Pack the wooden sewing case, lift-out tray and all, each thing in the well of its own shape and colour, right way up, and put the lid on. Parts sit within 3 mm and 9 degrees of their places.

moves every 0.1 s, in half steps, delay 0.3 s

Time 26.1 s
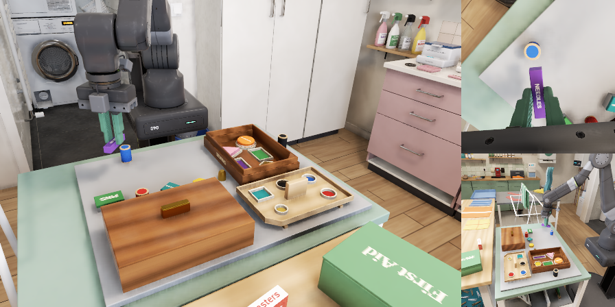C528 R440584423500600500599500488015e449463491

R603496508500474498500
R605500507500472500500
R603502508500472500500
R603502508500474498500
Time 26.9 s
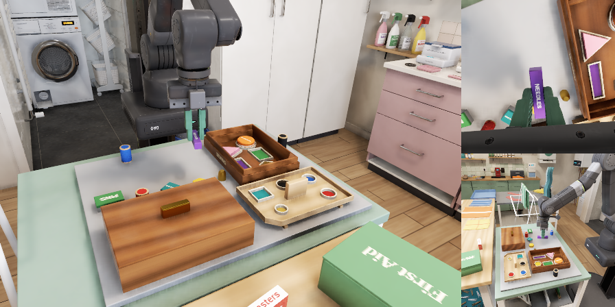C528 R486583426500600499596501528015e468465495

R565520507500490498500
R538522503
R515522501
R502514501
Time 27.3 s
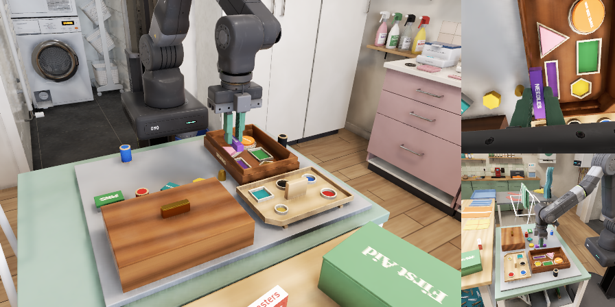C528 R507585427499600500590500543015e479469494

hold
hold
hold
hold
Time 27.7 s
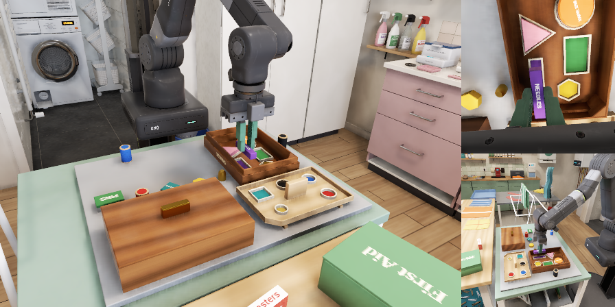C528 R512590428500600500589500545015e483471492

hold
R496498501
hold
hold
R498498500
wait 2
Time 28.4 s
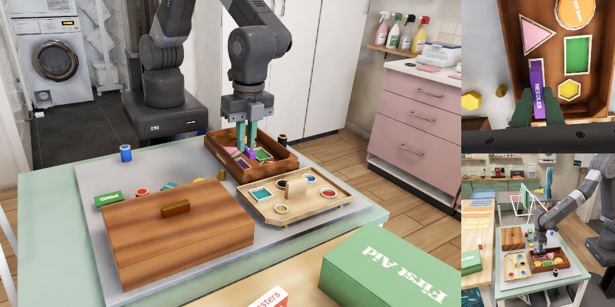C528 R512590428500600500589500545015e482471492

R499514502
R499530502
R498536500
R498534500
R499530502
R499522502
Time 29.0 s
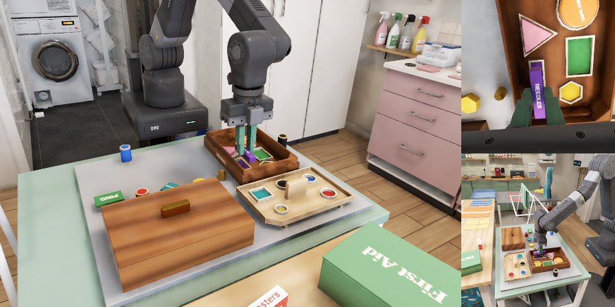C528 R512593428500600500589500545015e483473491

R499512502
R498504500498500500514
R498500500498500500507
hold
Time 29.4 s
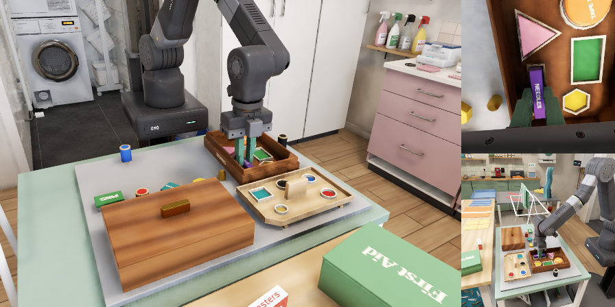C528 R512600427500600500589500545015e486475488

hold
hold
hold
hold
hold
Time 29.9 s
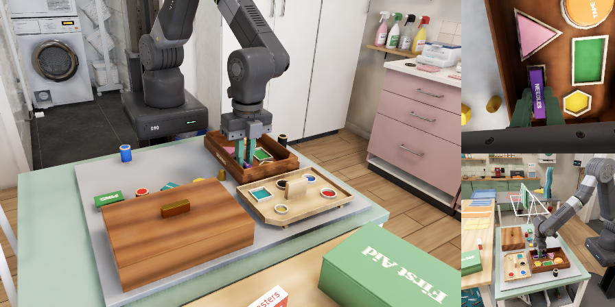C528 R512600428500600500589500545015e486476488

R500496502
R500482502
R499466502
R499446502
R496434499500500500523
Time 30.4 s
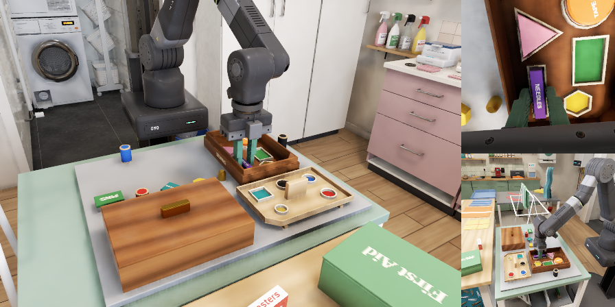C528 R512600427500600500589500545022e486476488

R483438488500504500500
R467452475502510500500
R447474459502518500500
R431490447500522500500
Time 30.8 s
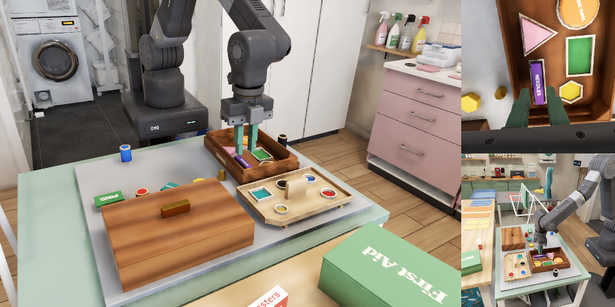C528 R511590427500600499589501545022e482471492

R427498444500522500500
R429502445500522500500
R437510453498518500500
R452514464498512500500
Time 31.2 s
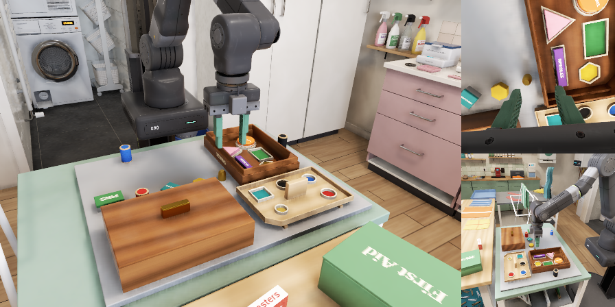C528 R501583419500600500594500534045e476470489

R472518480
R490520492
R498512500
hold
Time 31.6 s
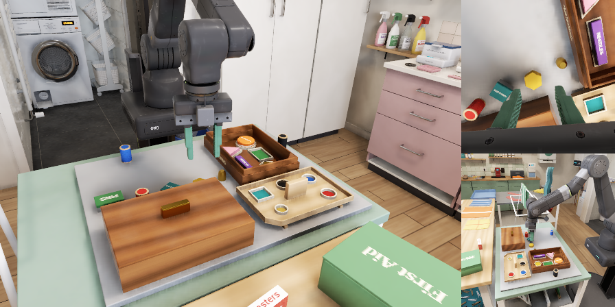C528 R488585408500600500598500521045e471473482

hold
hold
R500510500
R500520500
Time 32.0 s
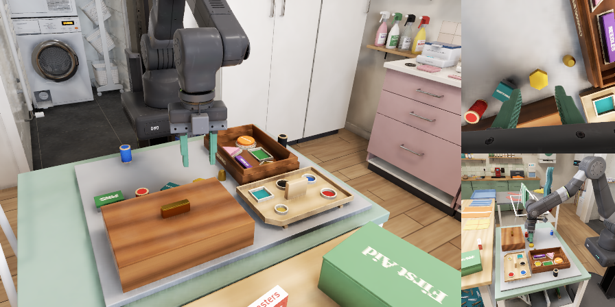C528 R486588407500600500598500521045e471475480

R500532502
R500540502
R500540502
R500534502
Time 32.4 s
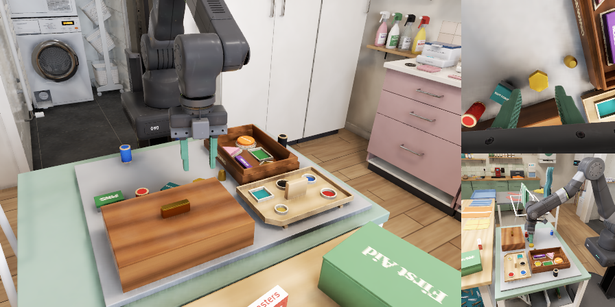C528 R486592407500600500598500521045e472476479

R500524502
R499518502
R499508502
hold
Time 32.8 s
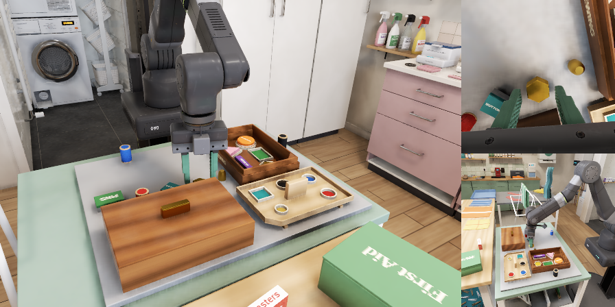C528 R487600407500600500598500521045e474479475

hold
R500498500500500500478
hold
hold
hold
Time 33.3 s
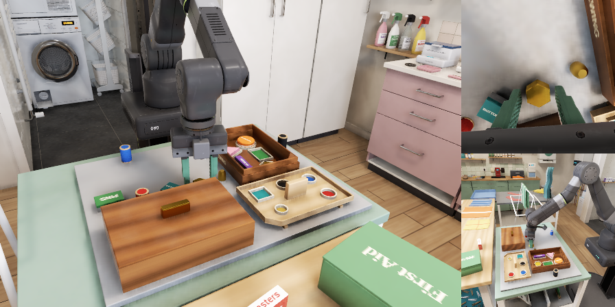C528 R487602407500600500598500521045e474480474

hold
hold
R500490502
R501476504500500500504
